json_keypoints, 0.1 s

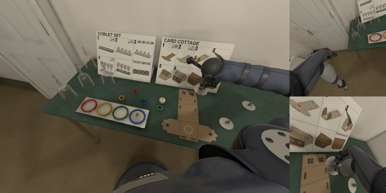R 400 -471 118, 0 -1 -100, 34 -94 1, 7, tips 15 36 124, 24 58 125, 6 59 125, -10 43 56, -22 42 51. L 379 478 314, 0 0 -100, -100 0 0, 96, tips 15 12 123, 21 -106 124, 4 -106 125, -13 -107 122, -28 -104 102. Base. Head -20 51. Camera 121 -26 560, 59 -21 -78, -34 -94 0
{"right": {"points": [399.2, -470.3, 238.3, 395.1, -458.3, 118.2, 404.4, -483.9, 118.5], "thumb": [15.2, 36.3, 123.6], "index": [23.7, 57.8, 125.0], "middle": [6.5, 59.0, 124.7], "ring": [-9.7, 43.3, 55.7], "little": [-21.7, 41.8, 50.6]}, "left": {"points": [379.1, 478.1, 434.4, 321.1, 478.1, 314.4, 437.1, 478.0, 314.4], "thumb": [15.0, 12.0, 123.1], "index": [21.1, -105.7, 124.2], "middle": [4.0, -106.2, 125.3], "ring": [-12.6, -106.9, 121.5], "little": [-28.2, -104.4, 102.2]}, "base": [0.0, 0.0, 0.000], "head": [-0.350, 0.897]}

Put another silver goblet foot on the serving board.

{"right": {"points": [408.2, -418.4, 238.8, 403.7, -409.2, 118.9, 412.3, -427.3, 118.8], "thumb": [15.7, 43.6, 121.4], "index": [22.7, 54.1, 123.3], "middle": [6.4, 55.4, 123.1], "ring": [-10.2, 42.8, 55.8], "little": [-21.4, 41.8, 50.6]}, "left": {"points": [379.2, 478.1, 434.4, 321.1, 478.1, 314.4, 437.1, 477.9, 314.4]}}
